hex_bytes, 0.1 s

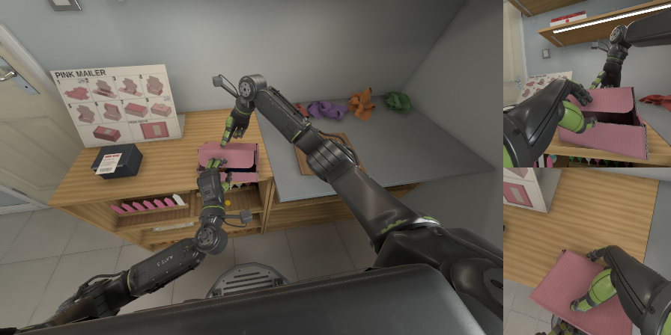R -100 434 461, -42 72 -55, -7 58 81, 96, tips 16 -9 123, 24 106 124, 7 106 126, -10 41 66, -22 39 60. L -85 439 336, 24 47 85, 45 73 -52, 30, tips 15 -24 125, 24 -70 126, 6 -68 124, -10 -40 66, -21 -39 59. Base. Head -8 52. Camera 542, 0 79 62, 100 0 0

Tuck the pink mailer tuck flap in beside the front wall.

7DF8048407748017BB0008008008008008008008008008008008008008008008007E082A834800800800AE9800800800800800800800800800800800800800800800800800800800800
